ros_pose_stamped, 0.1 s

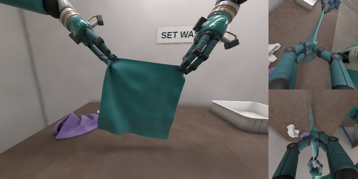R 512 -105 303, -4 50 -86, -100 -6 1, 0, tips 0 -5 146, 12 3 147, -12 5 147. L 499 135 335, 4 -72 -69, -91 -32 28, 0, tips 0 6 142, 12 -9 145, -12 -8 145. Base. Head 8 12. Camera 201 13 294, 97 14 -21, 14 -99 0
right_pose: {position: {x: 0.5117, y: -0.1048, z: 0.3032}, orientation: {x: -0.701, y: 0.663, z: 0.194, w: 0.175}}
right_gripper: {position: 0.0000}
right_thumb: {thumb_x: 0.0000, thumb_y: -0.0053, thumb_z: 0.1459}
right_index: {index_x: 0.0115, index_y: 0.0033, index_z: 0.1468}
right_middle: {middle_x: -0.0115, middle_y: 0.0050, middle_z: 0.1474}
left_pose: {position: {x: 0.4991, y: 0.1349, z: 0.3345}, orientation: {x: 0.779, y: -0.488, z: 0.228, w: 0.322}}
left_gripper: {position: 0.0000}
left_thumb: {thumb_x: 0.0000, thumb_y: 0.0055, thumb_z: 0.1421}
left_index: {index_x: 0.0115, index_y: -0.0093, index_z: 0.1453}
left_middle: {middle_x: -0.0115, middle_y: -0.0077, middle_z: 0.1452}
base: {forward: 0.0000, left: 0.0000, turn_left: 0.000}
head: {pan: 0.141, tilt: 0.210}

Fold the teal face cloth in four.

right_pose: {position: {x: 0.5131, y: -0.1144, z: 0.3168}, orientation: {x: -0.702, y: 0.676, z: 0.166, w: 0.150}}
right_thumb: {thumb_x: 0.0000, thumb_y: 0.0196, thumb_z: 0.1312}
right_index: {index_x: 0.0115, index_y: -0.0156, index_z: 0.1366}
right_middle: {middle_x: -0.0115, middle_y: -0.0156, middle_z: 0.1363}
left_pose: {position: {x: 0.5058, y: 0.1287, z: 0.3266}, orientation: {x: 0.741, y: -0.540, z: 0.243, w: 0.316}}
left_thumb: {thumb_x: 0.0000, thumb_y: -0.0092, thumb_z: 0.1343}
left_index: {index_x: 0.0115, index_y: 0.0055, index_z: 0.1385}
left_middle: {middle_x: -0.0115, middle_y: 0.0051, middle_z: 0.1392}
base: {forward: 0.0000, left: 0.0002, turn_left: 0.000}
